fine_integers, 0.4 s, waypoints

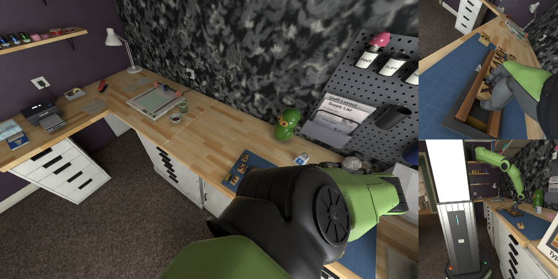R 22 -546 769, 0 0 -100, 100 6 0, 35, tips 14 21 124, 23 71 125, 6 71 125, -10 43 56. Base. Head -48 50. Camera 101 -58 1572, 43 -48 -77, -74 -67 0
2166,-54642,76944,-21497,-22877,54,3522,1446,2114,12404,2349,7139,12537,578,7133,12499,-985,4271,5596,0,0,0,-8371,8714

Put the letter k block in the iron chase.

2533,-54619,77004,-21467,-22864,22,2121,1443,2316,12403,2349,7040,12536,578,7036,12502,-983,4274,5588,3,0,3,-8366,8715
